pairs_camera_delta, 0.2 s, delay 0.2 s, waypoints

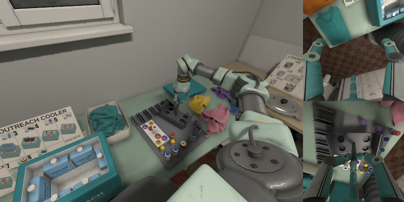R 163 1 785, 0 75 66, 35 62 -70, 10, tips 0 -12 146, 12 7 145, -11 6 146. L -604 185 74, 0 75 66, 79 -41 46, 142, tips 0 82 147, 71 -41 147, -71 -41 147. Base. Head -38 41. Camera 731, 0 -75 -66

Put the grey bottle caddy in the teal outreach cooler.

R: position x=-21 y=-26 z=-47 rotation rx=-0.1 ry=+0.3 rz=+0.8 grip=-10 thumb thumb_x=+0 thumb_y=+18 thumb_z=-11 index index_x=-24 index_y=-14 index_z=-17 middle middle_x=+23 middle_y=-13 middle_z=-17 | L: position x=+0 y=+0 z=+0 rotation rx=+0.1 ry=+0.0 rz=+0.0 | base forward=+0 left=+0 turn_left=+0.0 | head pan=+0.2 tilt=+0.0
